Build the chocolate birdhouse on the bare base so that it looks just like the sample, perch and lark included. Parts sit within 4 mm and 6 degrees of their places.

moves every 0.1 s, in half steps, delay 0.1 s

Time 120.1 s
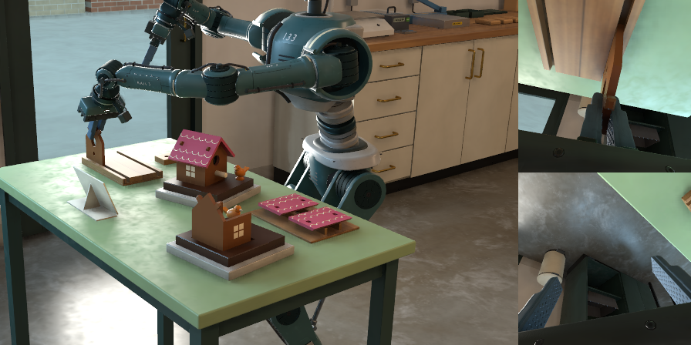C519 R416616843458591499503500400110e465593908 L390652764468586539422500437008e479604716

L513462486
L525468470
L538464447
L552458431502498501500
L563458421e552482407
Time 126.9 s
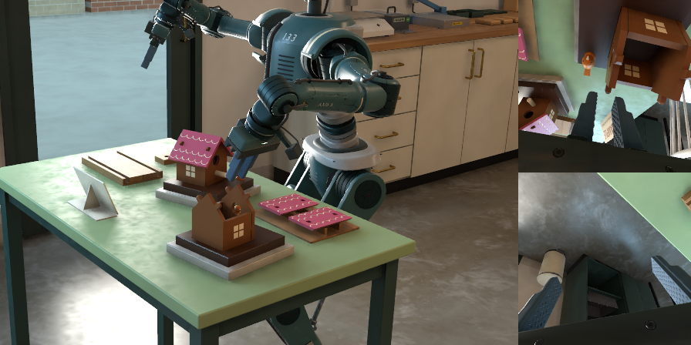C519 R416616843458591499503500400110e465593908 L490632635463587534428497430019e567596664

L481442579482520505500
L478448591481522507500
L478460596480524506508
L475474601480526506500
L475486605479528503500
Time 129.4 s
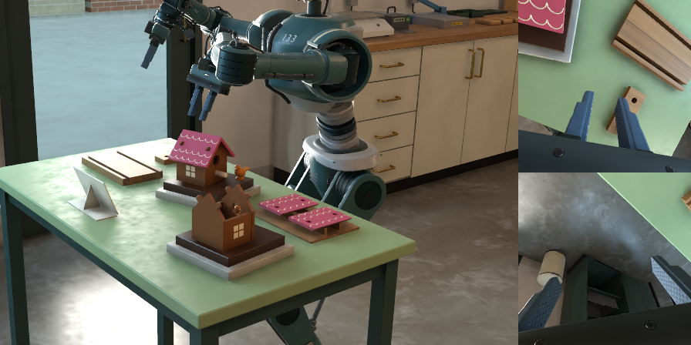C519 R416616843458591499503500400110e465593908 L459639767467593482421484560027e484588702

L479560587484524497500
L480568581485522495500
L481572575485520493500
L484570568487518494500
L488556550491514496500
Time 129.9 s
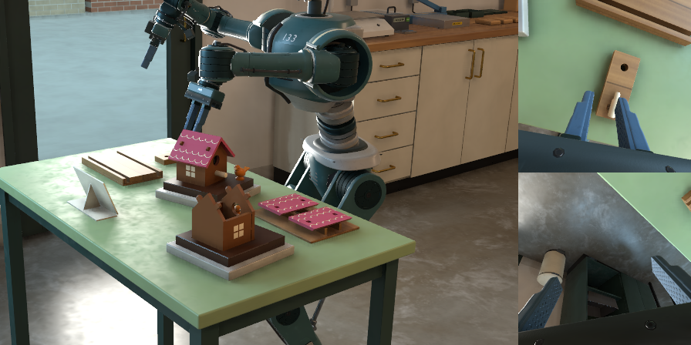C519 R416616843458591499503500400110e465593908 L454656788467591474434497575027e475594728

L494540532495510497500
L497524516
L499516506
hold
hold
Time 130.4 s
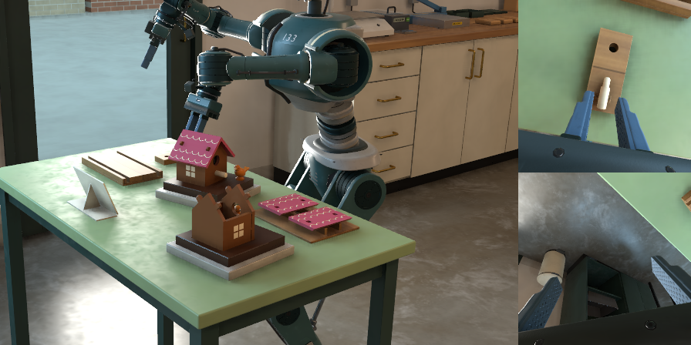C519 R416616843458591499503500400110e465593908 L453662792467591473437500578027e474598733

L500500500
hold
L500502500
L500512500
L500522500
L500524500
L500522500
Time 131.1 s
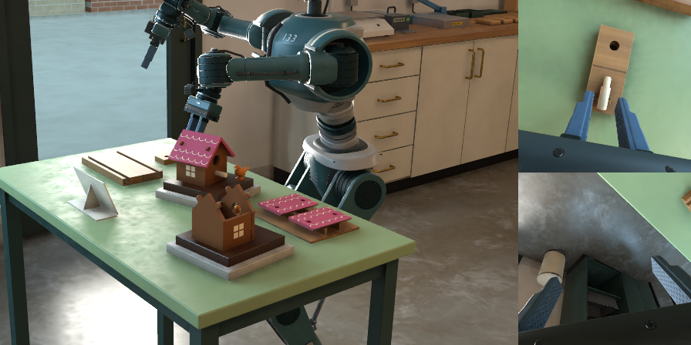C519 R416616843458591499503500400110e465593908 L453665792467591474437500578027e475600734

L499516502
L501510503
L502506501
hold
hold
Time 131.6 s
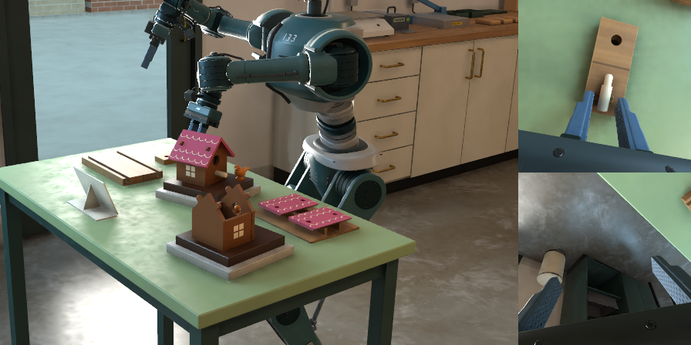C519 R416616843458591499503500400110e465593908 L454669793467591474437500578027e475601734

L498500499499500502472
hold
hold
hold
hold
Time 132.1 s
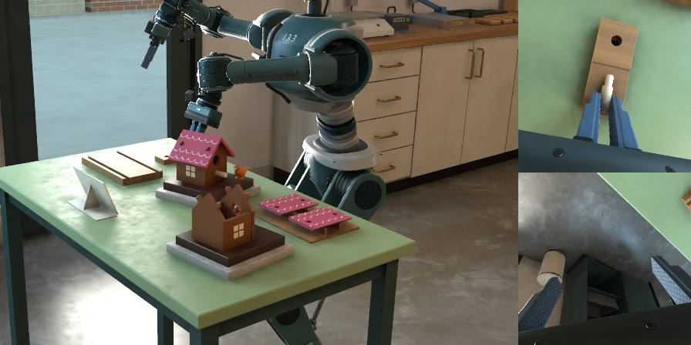C519 R416616843458591499503500400110e465593908 L453669792466590473437500578011e475601734

hold
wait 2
L503482495
L505462489
L510438474
L512422459
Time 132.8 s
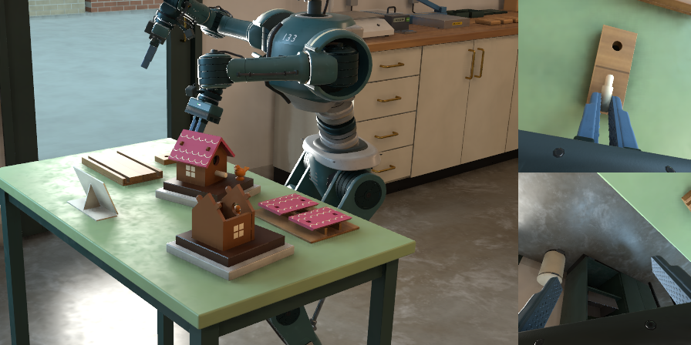C519 R416616843458591499503500400110e465593908 L454661790466590473437499578011e475597731

L516410452502498501500
L517406448e517426444
L516408441e525412441
L515412434500498500500e533426434
L512424422502498501500e542448418
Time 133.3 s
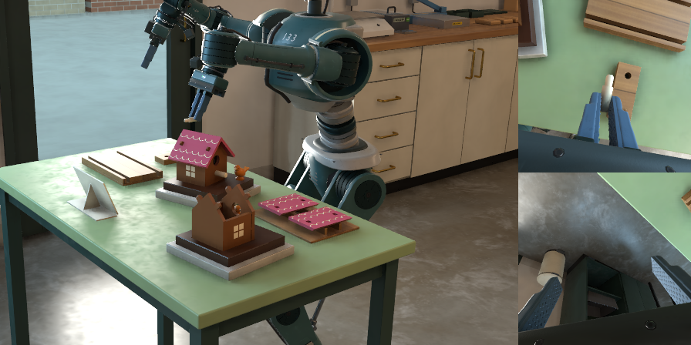C519 R416616843458591499503500400110e465593908 L458638776465590474437498577011e480580715

L508436411502498501500e556442413
L506452401502496501500e566452409
L506464397
L504476392502496501500
L501484388501496503500
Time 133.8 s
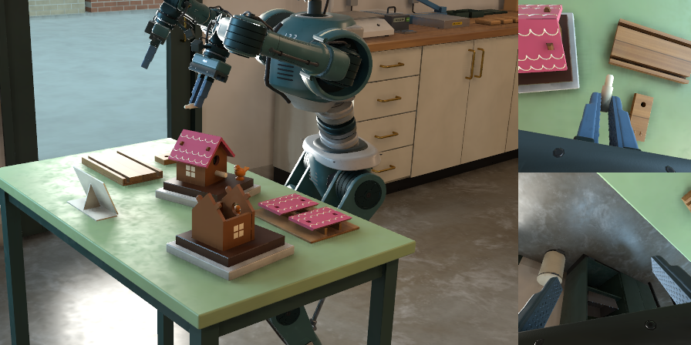C519 R416616843458591499503500400110e465593908 L460626753465590476435496576011e493571696

L499494387501498503500
L498500389501498503500
L505504390501496503500e595526432
L515504390501496503500e606524439
L529504394504498502500e613534446
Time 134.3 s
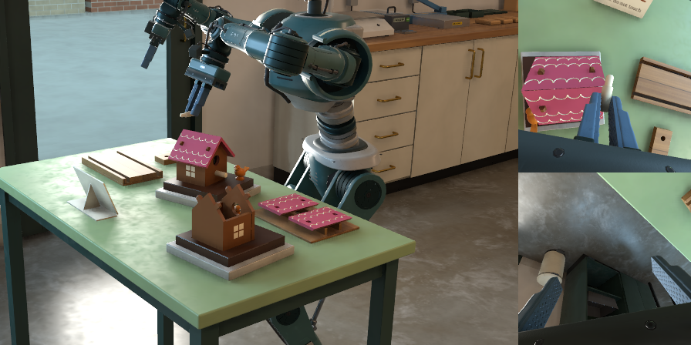C519 R416616843458591499503500400110e465593908 L461626721463590476433492574011e521578671

L539504397504498502500
L550506402502496501500
L560504409501496503500
L568504415501496503500
L575504418
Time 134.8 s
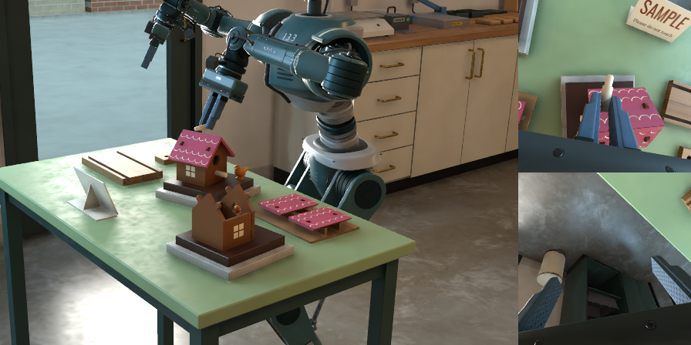C519 R416616843458591499503500400110e465593908 L474627696462590478432489572011e554588663

L584504424502496501500
L587504432
L590504438502498501500
L592504439502498501500e620546555
L591508436504496502500
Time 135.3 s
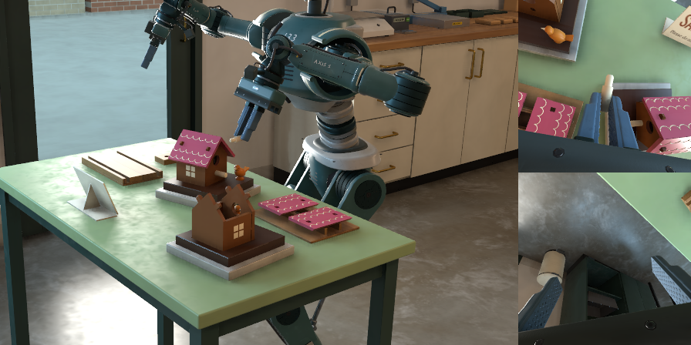C519 R416616843458591499503500400110e465593908 L494628680461590478430487571011e582596669

L587512432
L575522424502498501500e576532564
L561534420502498501500e551526552
L533550418e527514528
L505564418500498500500e504498502
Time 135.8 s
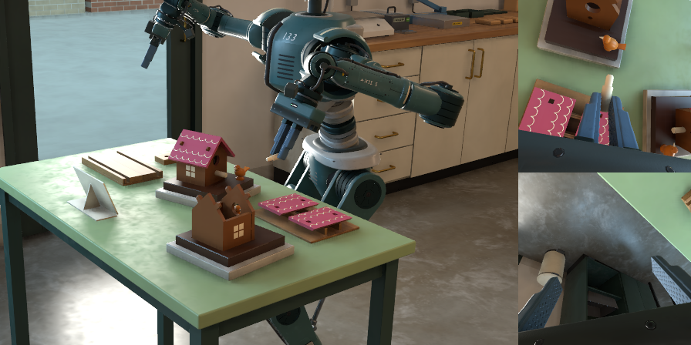C519 R416616843458591499503500400110e465593908 L514635658460590480429484569011e606607686

L475572425e480490477
L456574433e464484464
L445572442e452482456
L447566449e447486458
L458550458
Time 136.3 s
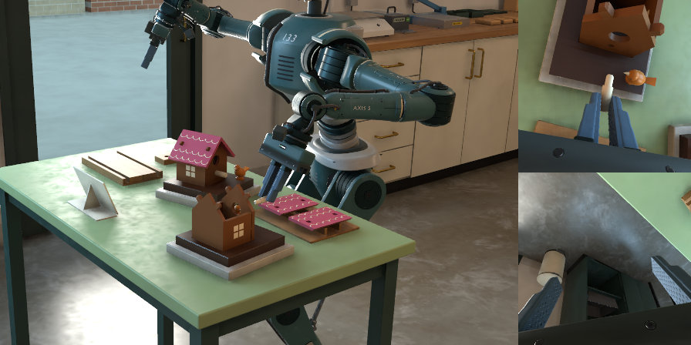C519 R416616843458591499503500400110e465593908 L504654641461590480429484568011e597604677

L468530470
L480518482
L487508490
hold
hold
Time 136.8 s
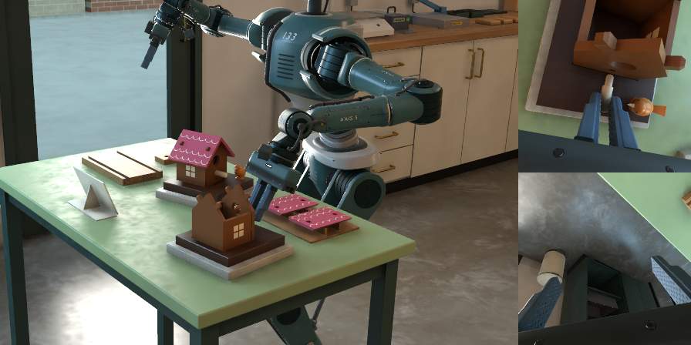C519 R416616843458591499503500400110e465593908 L499659637461590480429484568011e591602674

L497498501
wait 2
L500500500
hold
L497500497
L494500493
L493502492
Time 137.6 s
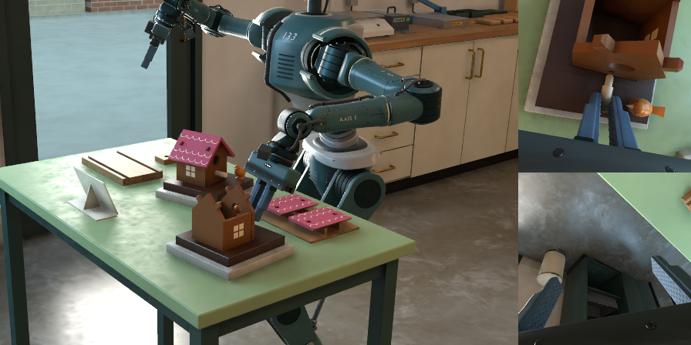C519 R416616843458591499503500400110e465593908 L499658636460590480429484568011e591601673

L493502492
L492500490
L491500487
L490502489
L494502493
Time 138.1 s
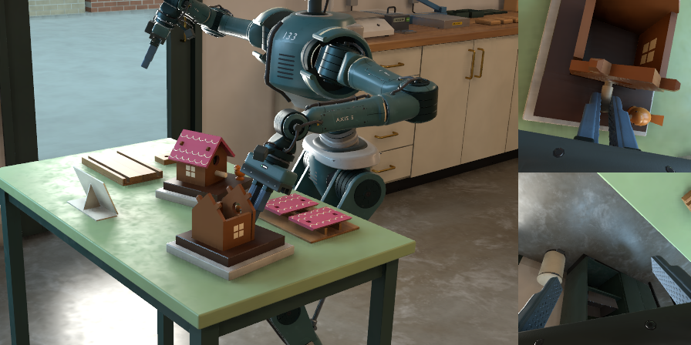C519 R416616843458591499503500400110e465593908 L497658634460590480429484568011e588600672

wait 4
L498502499
hold
hold
hold
L499502502
hold
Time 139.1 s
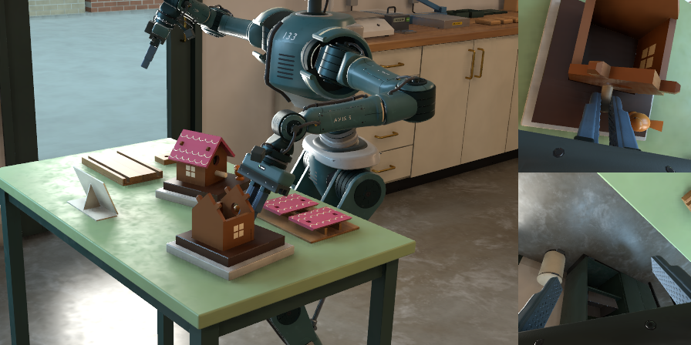C519 R416616843458591499503500400110e465593908 L496659633460589479429484568011e587600671

L497502501500500500500
hold
hold
L499502502500500500514
L499502502500500500507
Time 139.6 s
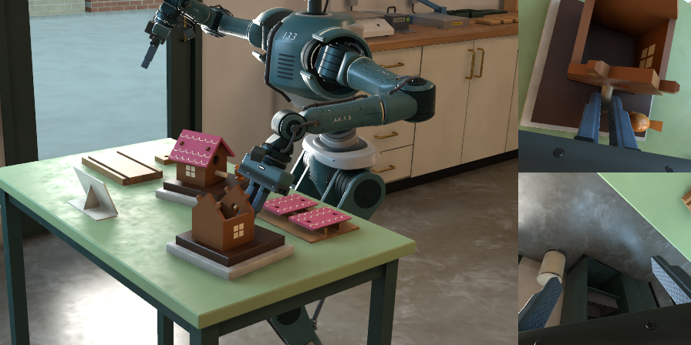C519 R416616843458591499503500400110e465593908 L496659633460589479429484568012e587600671

hold
hold
hold
hold
hold
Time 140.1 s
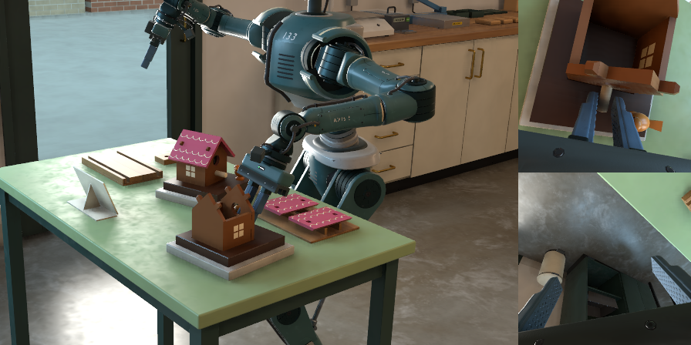C519 R416616843458591499503500400110e465593908 L496659633460589479429484568018e587600671

hold
hold
L501500498
L501502498500500500482
hold
hold
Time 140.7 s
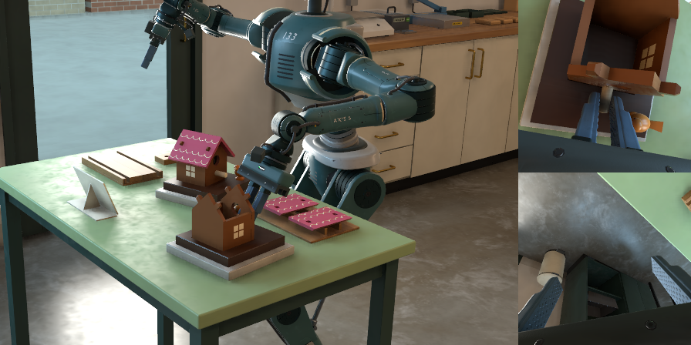C519 R416616843458591499503500400110e465593908 L496659633460589479429484568012e587600671

hold
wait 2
L500502500499500497500
L500502500497500497500
L500502500497500497500
L500502500497500497500
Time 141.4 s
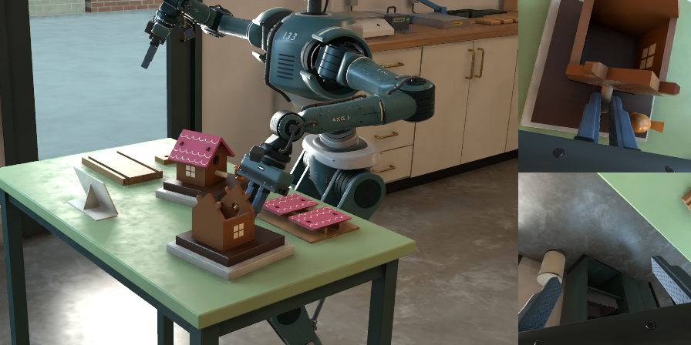C519 R416616843458591499503500400110e465593908 L496659633462590478428486568011e587600671

L500502500497500497500
L500502500497500497500
L501502498497500497500
L501502498497500497500
L501502498497500497500
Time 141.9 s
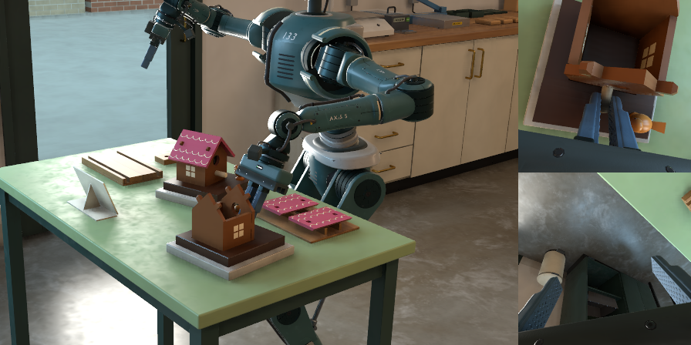C519 R416616843458591499503500400110e465593908 L496659633464590475428490569011e586599671

L500500500498500495500
L500500500498500495500
L500500500497500497500
L500502500497500497500
L500502500497500497500
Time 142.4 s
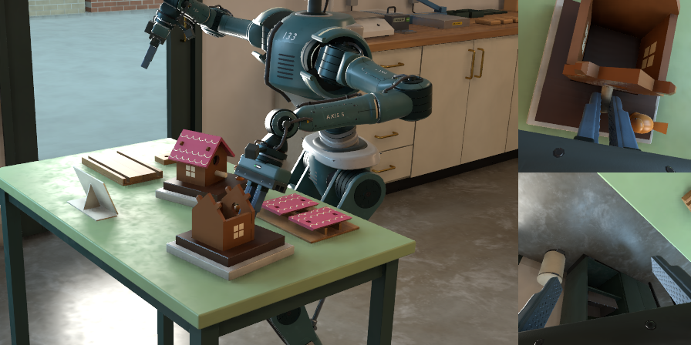C519 R416616843458591499503500400110e465593908 L496659633467591473428495569011e585599670

L500502500497500497500
hold
hold
hold
hold
L500502500500500500515
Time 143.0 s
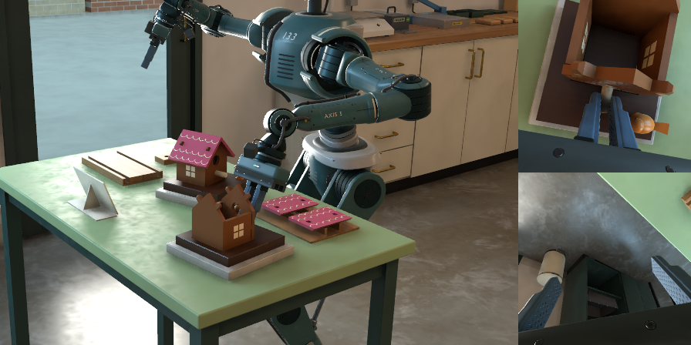C519 R416616843458591499503500400110e465593908 L496659633469591471428497569011e584599670

L500502500500500500507
hold
hold
hold
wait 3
L506482505
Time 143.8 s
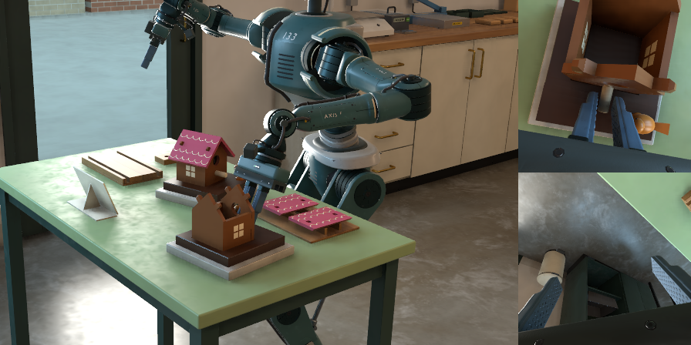C519 R416616843458591499503500400110e465593908 L496659633469591471428497569018e584599670

L516462512501502498500
L533444524505502494500
L548438533510502487540e528514515
L561450544516504481540e522518515
L570468548520506476540
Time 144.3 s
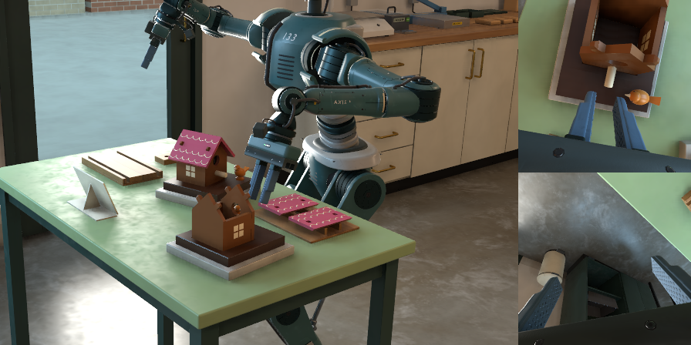C519 R416617843458591499503500400110e465593908 L506647640476594478429498570031e591602673

L569486547522506473540
L563502545521506474540
L547506533518506480540
L535508525514504484540
L535510525514504484500
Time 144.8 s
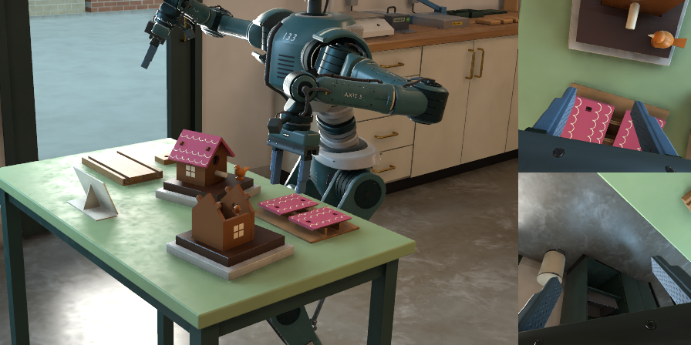C519 R416616843458591499503500400110e465593908 L520646649493600494432500574076e594602675

L541514530515504483500
L553520538519504478500e514502509
L563530545523506473500e514502509
L560546541523506475500e511506510
L550558534518504480500e511502510
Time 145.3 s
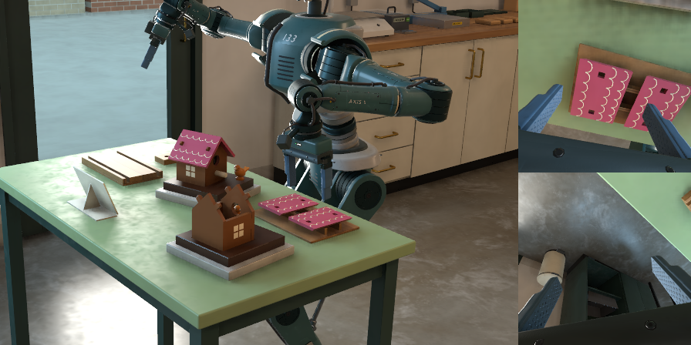C519 R416616843458591499503500400110e465593908 L533653659513599510436500577098e597603678

L534554522512504488500
L522544515508502493500
L510528507
L504518502501500498500
hold
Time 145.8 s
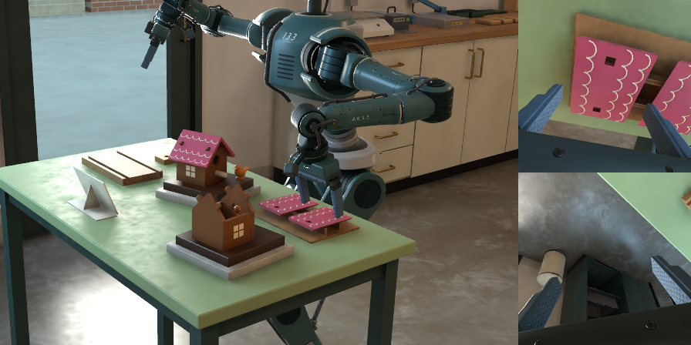C519 R416616843458591499503500400110e465593908 L539663663520597516437500578098e598602679

L500502500
hold
hold
L500512500
L499524502
L500526500
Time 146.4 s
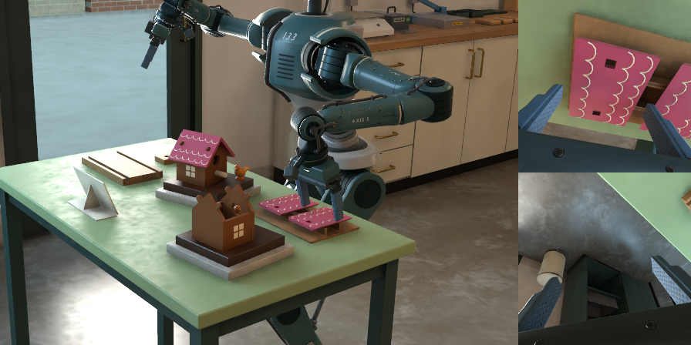C519 R416616843458591499503500400110e465593908 L539665663520597516437500578098e598601678

L500522500
L500516500
L498512499
hold
hold
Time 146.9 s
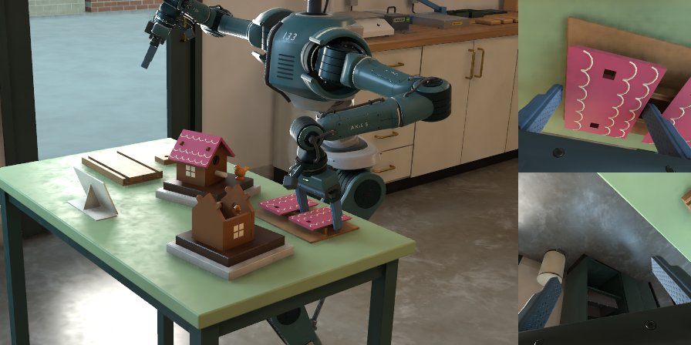C519 R416616843458591499503500400110e465593908 L539669663520597516437500578098e597601678

hold
L502500501500500500492
hold
L500500500
L500500500500500500492
hold
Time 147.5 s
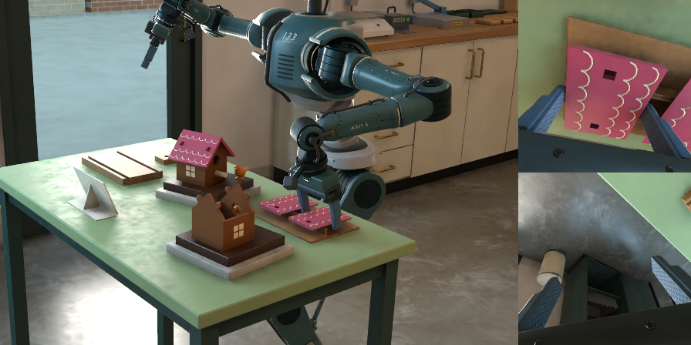C519 R416616843458591499503500400110e465593908 L539669663520597516437500578087e597601678

L500500500500500500492
hold
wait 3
L498488499500498500500
L497478497499496502500
L494474493499488502500
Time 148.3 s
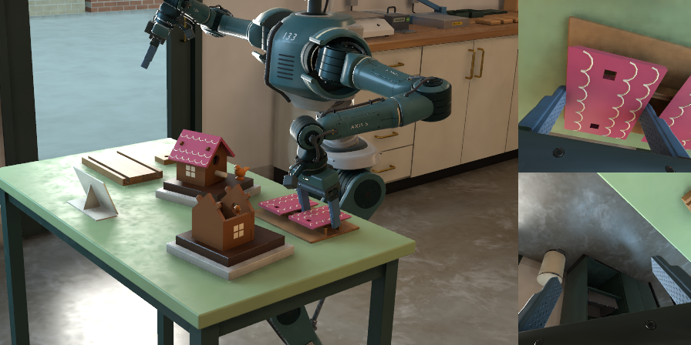C519 R416616843458591499503500400110e465593908 L538667662519597516436500577086e598601678

L492476490497480501500
L486474487497472501500e496510498
L483470484498466504500
L482468481498462504500
L481468480498460504500
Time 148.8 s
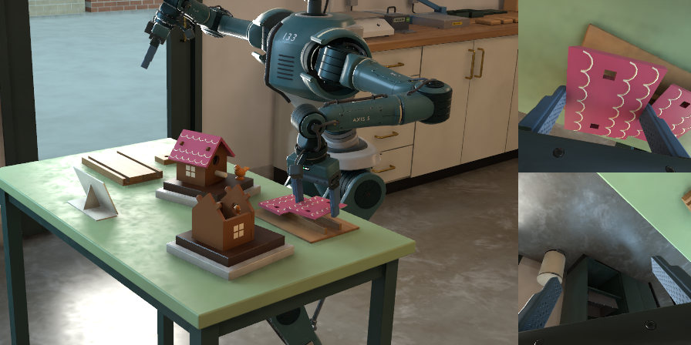C519 R416616843458591499503500400110e465593908 L535660659512597519418499558086e597602678

L481472480499462502500
L483474479501462503500
L485476480501462503500
L485476480502462501500
L485478480504462502500
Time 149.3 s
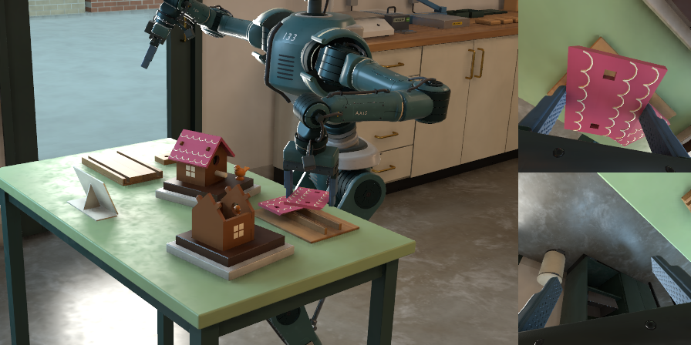C519 R416616843458591499503500400110e465593908 L531653653503597522404497526086e595602676

L484480477504462502500e488504492
L484482477504462502500e488504492
L484484477506462501500e488502492
L486484478506462501500
L486484478506462501500
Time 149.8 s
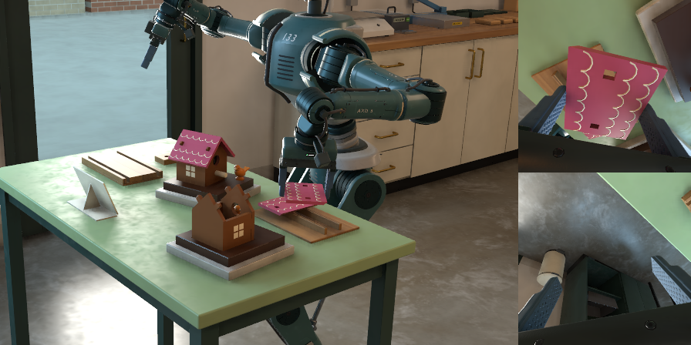C519 R416616843458591499503500400110e465593908 L526648648494596527400496492086e592602674

L486482478504460500500
L485482475506462501500
L485482475506462501500
L485482475506462501500
L486482478506462501500
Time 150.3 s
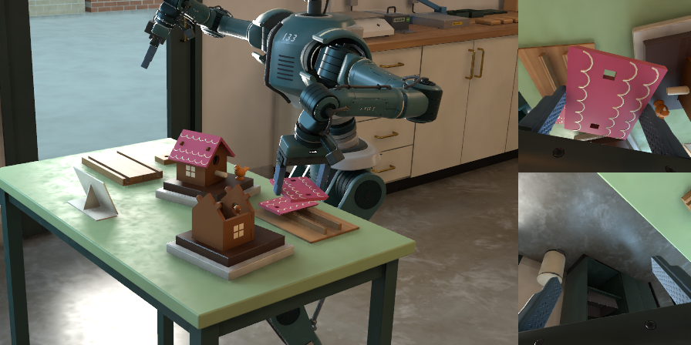C519 R416616843458591499503500400110e465593908 L523644642485595528408497461086e590601673

L486482478509462500500
L487482476511462501500
L485482475511464501500
L485482475512464499500
L484482477512464499500
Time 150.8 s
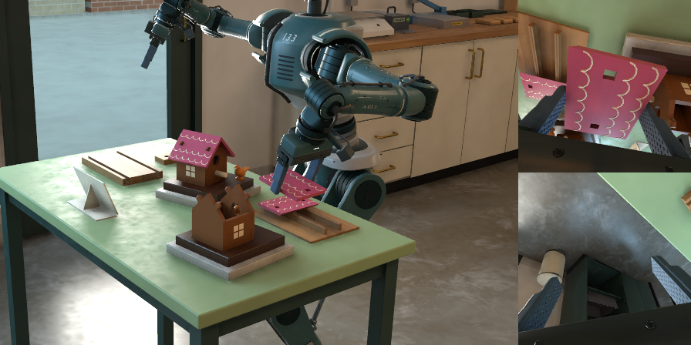C519 R416616843458591499503500400110e465593908 L519639635475592530429503430086e586599671

L486482478512462499500
L487482476513462500500
L485482475513464500500
L485482475513466500500
L484482477516466499500
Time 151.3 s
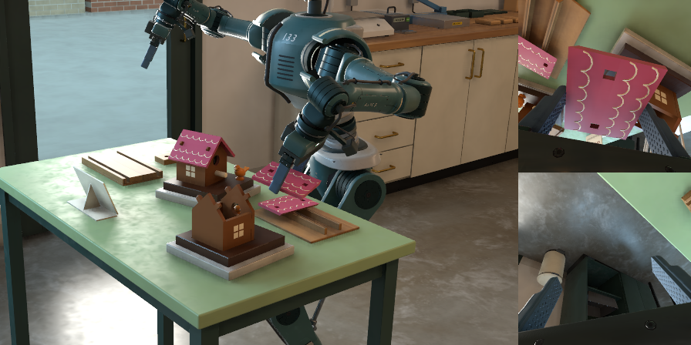C519 R416616843458591499503500400110e465593908 L515635629465589531456513411086e582597669

L486482478516464499500
L484482477516464499500
L485482475517464501500
L485482475518466499500
L487482476518466499500
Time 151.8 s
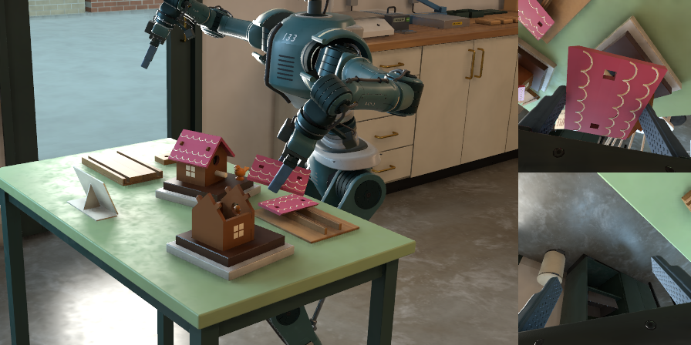C519 R416616843458591499503500400110e465593908 L511630623456584532486528405086e577596667

L484482477518466499500
L484484477518466499500
L483490479518466499500
L482494481518466499500
L479500484520466500500
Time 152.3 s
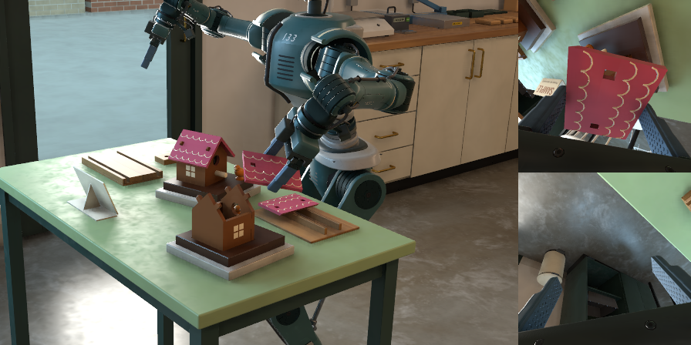C519 R416616843458591499503500400110e465593908 L507627617447579530515544411086e572594665

L476506485520468500500
L475514488522468499500
L474520490522468499500
L470528493524470500500
L467534496524470500500
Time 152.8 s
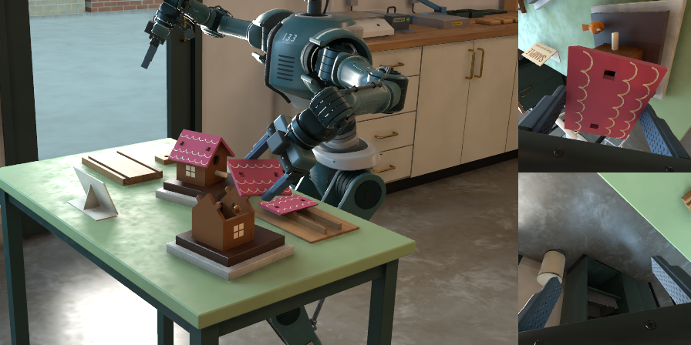C519 R416616843458591499503500400110e465593908 L501630614440574529537558427086e570594665

L466538497524472500500
L469536496522474499500
L474530499515480500500
L479524502509486500500
L487516505504494500500
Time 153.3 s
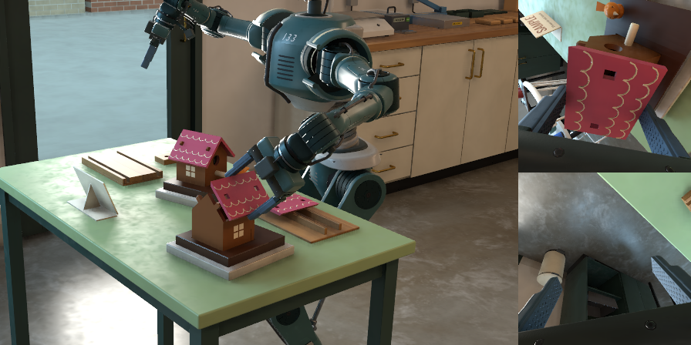C519 R416616843458591499503500400110e465593908 L492640614433569528551570450086e566596664

L492510507502498501500
L496504505
hold
hold
hold
L497502501501500498500
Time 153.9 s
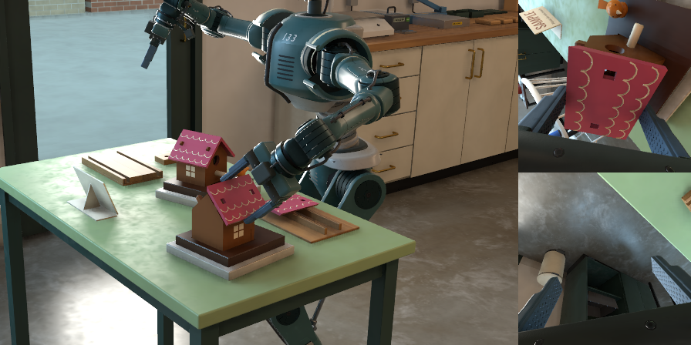C519 R416616843458591499503500400110e465593908 L491641615433568528551571451086e566596664

L496504505
L493508506
L496508505
L495508506
L493508506
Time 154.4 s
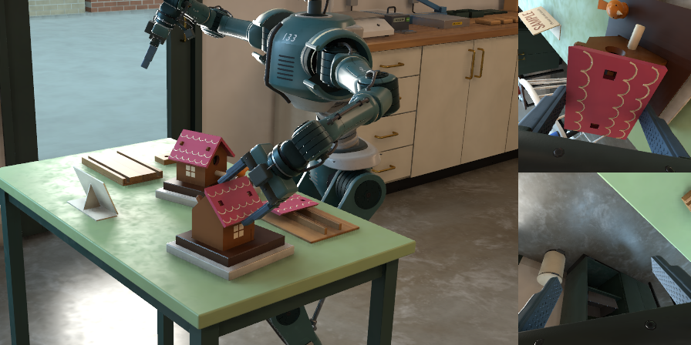C519 R416616843458591499503500400110e465593908 L490643616433569529552570451086e566596664

L493508506
L495506506
L498504504
hold
hold
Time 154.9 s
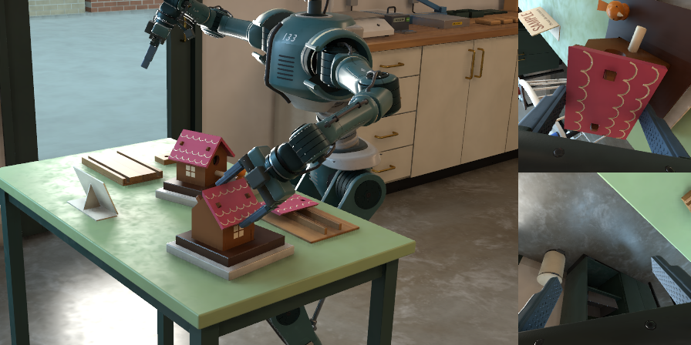C519 R416616843458591499503500400110e465593908 L489644617433569528552570451086e566596664

hold
L500500500500502500514
L500500500500502500511
hold
hold
L503494497
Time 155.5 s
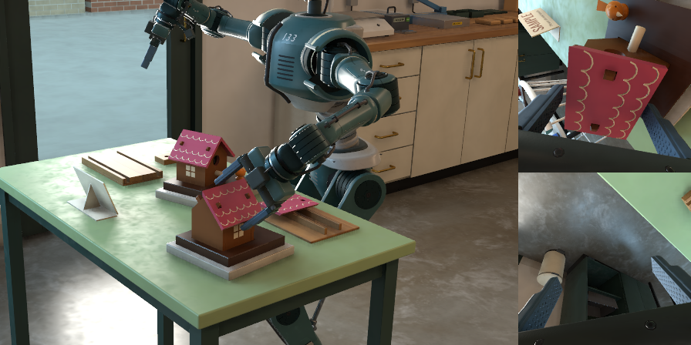C519 R416616843458591499503500400110e465593908 L489644617433569529551570451097e566596664

L513482491
L526468492497500497500
L534460507493502490500
L539462529491504485500
L542470548489504482500
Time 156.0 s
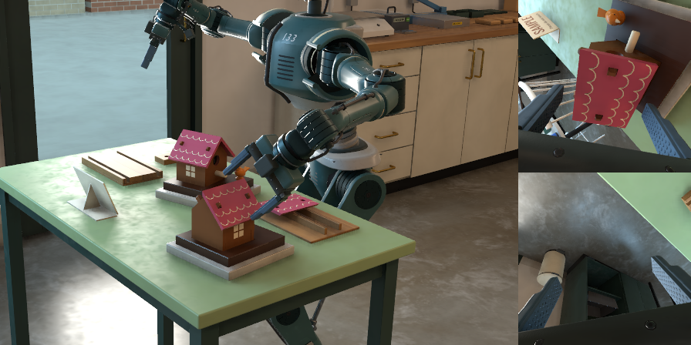C519 R416616843458591499503500400110e465593908 L495637619438574527555565448097e572595665

L541488568486506478505
L541506587486508474500
L537518596485510471500
L533524595486510474497
L526522578490508480500e535504520
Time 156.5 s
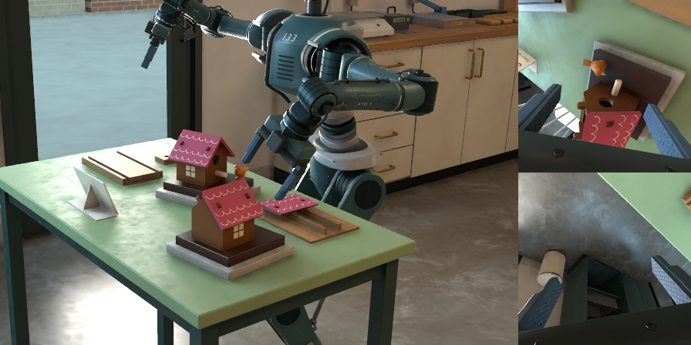C519 R416616843458591499503500400110e465593908 L506638640458589519563544436099e590596673

L518516557493504486500e522508515
L514516546495504487500
L516520551493506486500
L522526567491506481500
L527532585489508477500
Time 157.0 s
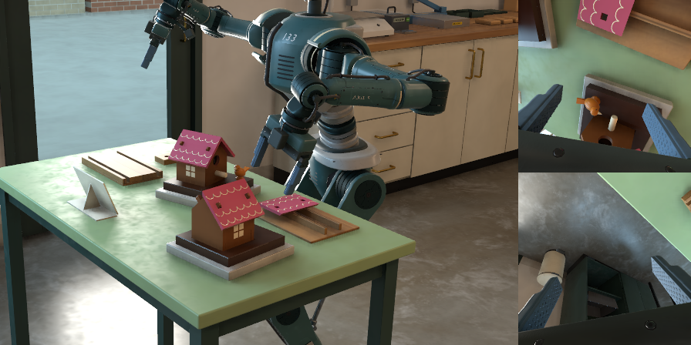C519 R416616843458591499503500400110e465593908 L511643655471595513566529430099e596597676

L529540595486508474500
L531544596487508472500
L530550589488508474500
L528558577490508478500e486496491
L523556559493506481500e484500488
